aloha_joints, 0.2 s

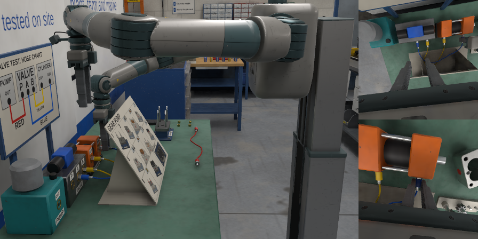R joints 74 20 -92 72 -101 78 53, 690 -108 69, -1 0 -100, 0 -100 0, 15. L joints 94 29 -86 86 92 -96 -123, 673 161 325, 0 0 -100, 0 -100 0, 40. Torso joints 803. Base. Camera 307 1303 607, 6 -96 -29, -100 -5 -2
[1.637, 0.515, -1.495, 1.503, 1.614, -1.683, -2.145, 0.31, 1.296, 0.344, -1.609, 1.248, -1.768, 1.370, 0.926, 0.12, 0.803, 0.000, 0.000, 0.000]

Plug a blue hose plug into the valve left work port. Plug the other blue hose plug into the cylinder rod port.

[1.636, 0.512, -1.495, 1.496, 1.614, -1.683, -2.149, 0.31, 1.295, 0.336, -1.608, 1.224, -1.775, 1.359, 0.910, 0.00, 0.803, 0.000, 0.000, 0.000]
